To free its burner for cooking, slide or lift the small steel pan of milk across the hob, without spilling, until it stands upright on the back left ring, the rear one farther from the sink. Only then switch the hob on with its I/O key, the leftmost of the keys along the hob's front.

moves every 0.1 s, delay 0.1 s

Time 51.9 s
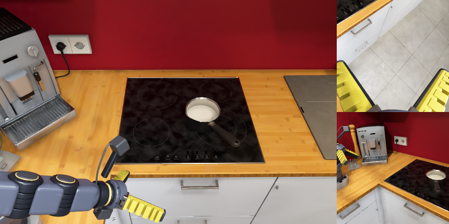C546 R491622316568565534561476424088e418562289

hold
R501500504
R503501511500499500500
R505502522501498501500
R507503533501496502500
R507504542501494502500
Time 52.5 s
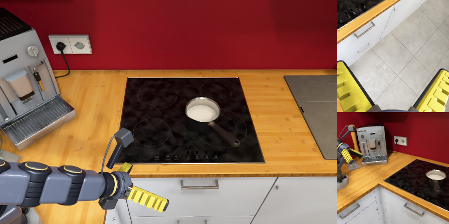C546 R492623323567565536563477426088e420562291

R507504548502493503500
R509505550503492503500
R512508550503491503500
R512510550502491504500
R512510551502491504497
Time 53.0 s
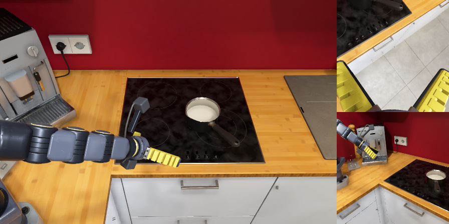C546 R498626349557568547574484435088e434562304

R511512551503490503500
R511515549503491503490
R511515549503491503500
R513514549503491503490
R511514548503491503500
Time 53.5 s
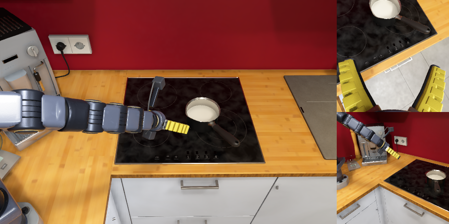C546 R503633376542569559585492448074e450568321

R510516546502492503490
R510517544502493503500
R511520546502494503489
R512522546502496501500
R510525545501498500490
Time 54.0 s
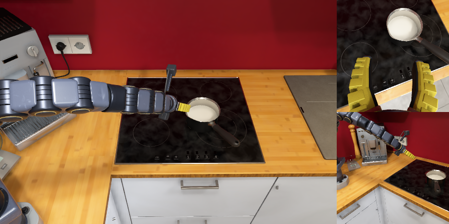C546 R509643402529569566592499461052e462579341

R510529544
R511530542
R511532541e498542549
R510534538e496546547
R510533530e498543538
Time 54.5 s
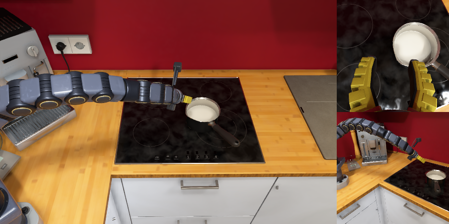C546 R514659426528569567593500462044e464597368

R508531523
R507523514
R505516507
R503510503500500500500
hold
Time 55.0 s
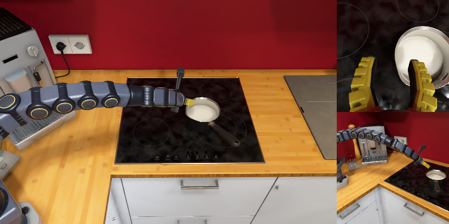C546 R517672436528569567592499462044e464615381

hold
R501500499
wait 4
R503506502501500500500
R506512505503500499500
R509519509505500498500
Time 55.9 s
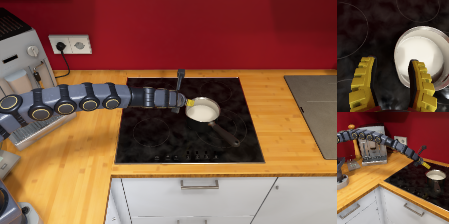C546 R518673436528568568592500462044e464618382

R510523513506501497500
R509526512505501498500
R506524511503500499500e507527502
R504516507e508514500
R502511504e505508500
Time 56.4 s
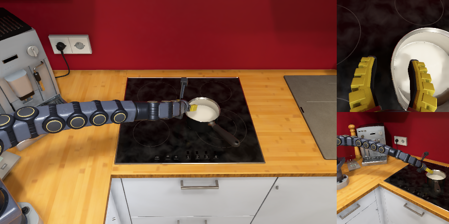C546 R522685442530562573592500462044e467635384

hold
hold
R501500500
R500500500500500500460
R500500500500500500460
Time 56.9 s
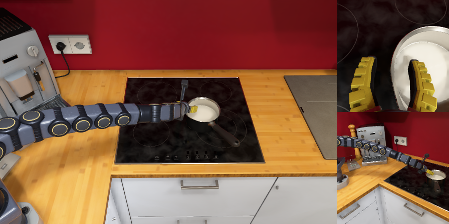C546 R522688443530561573592500462044e468638384

R500500501500500500460
R500500500500500500469
hold
hold
hold
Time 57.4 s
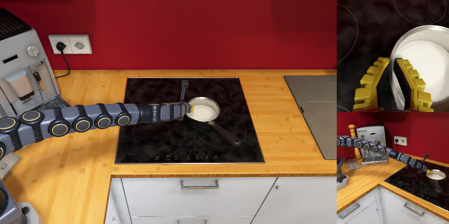C546 R522688443531561573592500461001e468637384

hold
hold
R498501502
R495501505e500494502
R489501509500499500500e499489505
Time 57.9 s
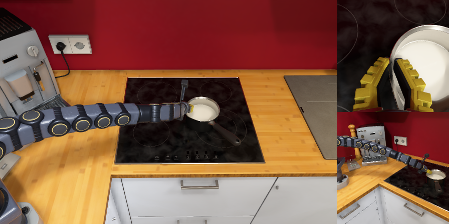C546 R522688444531561573592500461000e468637385

R484500512
R477500517500498500500
R473500522500497500500
R471501523500497501500
R470501522500497501500
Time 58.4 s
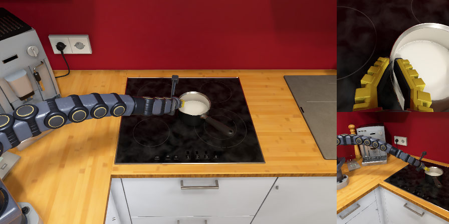C546 R512688451529561574593499464000e464632390

R468501523500496500500
R469501524500496500500
R469501524500496500500
R469501524500496500500
R469501524500496500500
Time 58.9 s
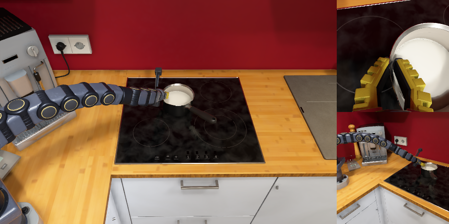C546 R498688462525561575595500469000e455629398

R469502525500497500500
R472502523500497500500
R474502521
R479503516500499500500
R484503512500499500500
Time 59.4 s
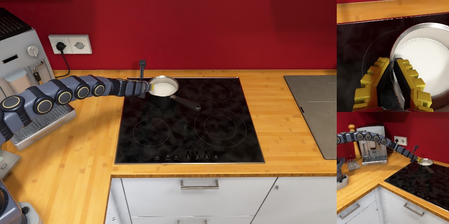C546 R480688476520561577597499475000e446628406

R490503508
R493503506
R497502503
hold
hold
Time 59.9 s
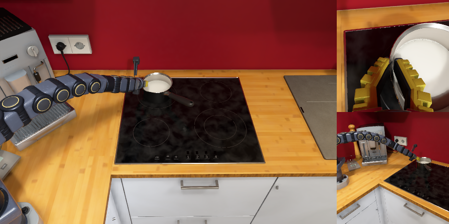C546 R475688481519561577597499476000e442629409

hold
R500500500
hold
hold
hold
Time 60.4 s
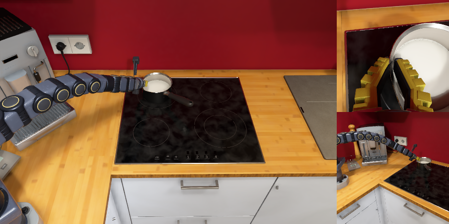C546 R475688481519561577597499476000e442629409

R501500499500500500530
hold
hold
hold
hold
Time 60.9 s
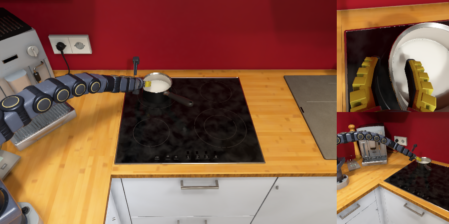C546 R475688481519561577597499476038e442629409

hold
R500494497499502503500
R500487492499504506500
R499480485499508510500
R499474478498511512500
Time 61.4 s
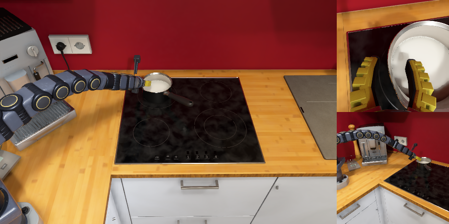C546 R475684478519563575596505472038e443625408

R500474471496512511500
R502476467496513510500
R504482463495514509500
R505487460494515507492
R508490459493516504500
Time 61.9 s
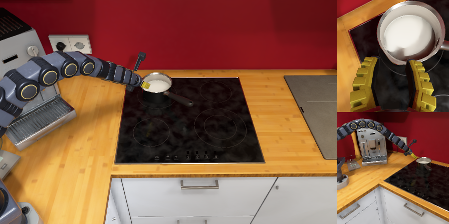C546 R476672461523571566584520449038e444604400

R508492460493517502486
R508498459493517501500
R510499459493517499490
R510502459493516497500e486492496
R512503460493516496492e490494496
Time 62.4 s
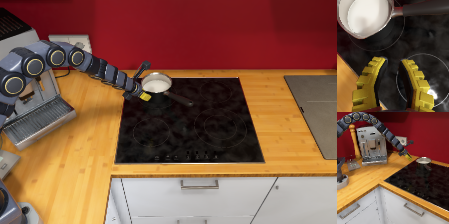C546 R481670440540579547564513424017e441592393

R511506459494517495500e498497493
R509510459494517494489e502501492
R507514460494516493500
R508516461495515493500
R509521459496515493500
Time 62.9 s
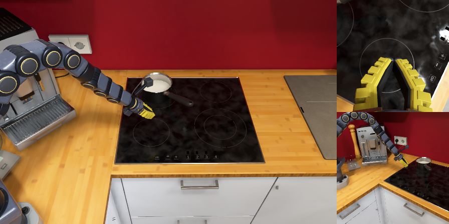C546 R486674419559577525539499408000e440592390

R510526457497516493500
R510528459498515494500
R510529464500513496500
R508528472502511498500
R505527481504509500500e516526485
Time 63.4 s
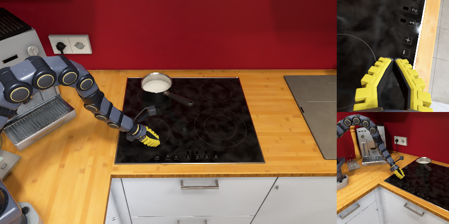C546 R492688398570572506514495401000e447604385

R503519489504506500500e512519485
R501513493502504501500e506513490
Re502506496
R500502499
hold
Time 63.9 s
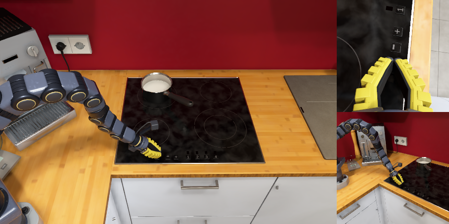C546 R493696393569572503506499400000e453613379

hold
hold
hold
hold
R500500501
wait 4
R500503500501500499500
R500505500
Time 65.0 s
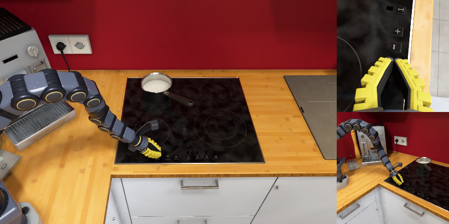C546 R493696393569572503506499400000e452613379

R500505500
R500505500e501506496
R500506500e501507494
R500506500e500507496
R501506500
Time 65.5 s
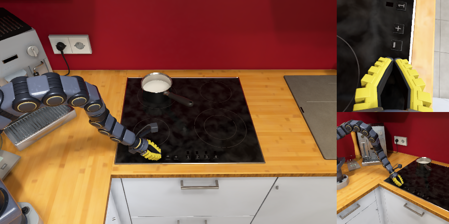C546 R493699393570571504506500400000e453616378

R501505500
R500500500
hold
hold
hold
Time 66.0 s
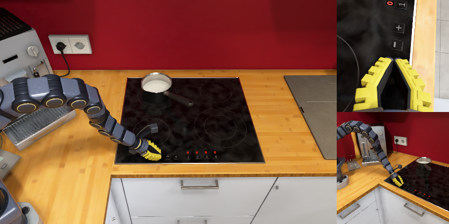C546 R493699393570571504506500400000e453617378

hold
hold
R500494499
R500488499e501492488
R501491500
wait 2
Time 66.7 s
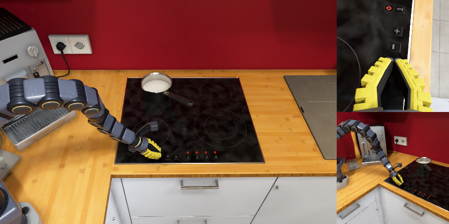C546 R493696393570571504505500400000e453615374

hold
R499493500500500500514
R498484500501500500540
R498472497501500500540
R496462494500500500540
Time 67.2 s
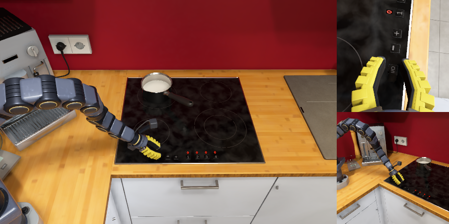C546 R492691393570571504506500400036e453612373

R489458491499500500540
R485458489500500500530e492463479
R483465489500500500500
R486471489
R488480492
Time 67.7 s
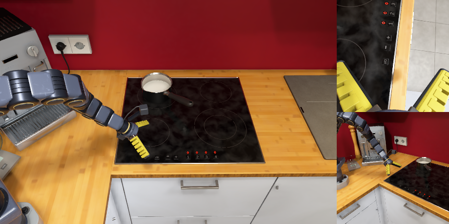C546 R486671387570571504506500400088e450594362

R492488495
R495496497
hold
hold
hold
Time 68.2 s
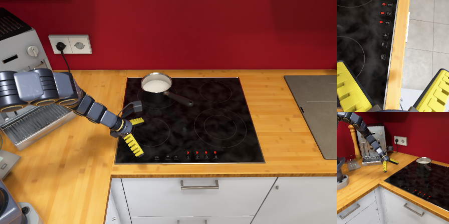C546 R483666385570571504506500400088e448589358

hold
hold
hold
hold
hold
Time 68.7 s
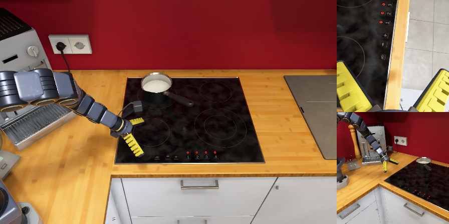C546 R483666385570571504506500400088e448589358

hold
hold
hold
hold
hold
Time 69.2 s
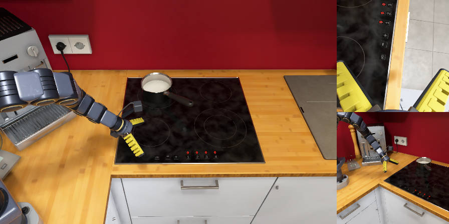C546 R483666385570571504506500400088e448589358

done
